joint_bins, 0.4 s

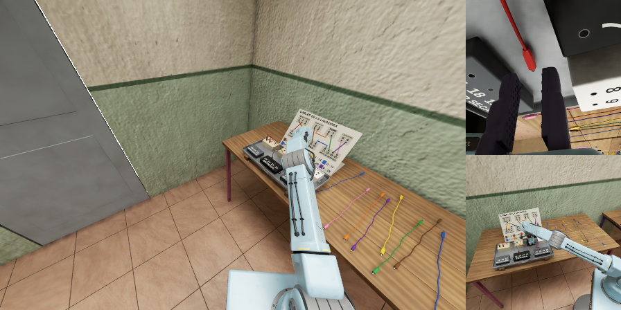R joints 0 73 -38 41 -4 99 97, 716 -163 94, -21 -12 -97, 50 -86 0, 20. Torso joints 583. Base. Camera 25 190 740, 76 5 -64, 6 -100 0

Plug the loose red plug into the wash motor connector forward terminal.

126 125 129 141 135 117 133 59 128 128 128 128
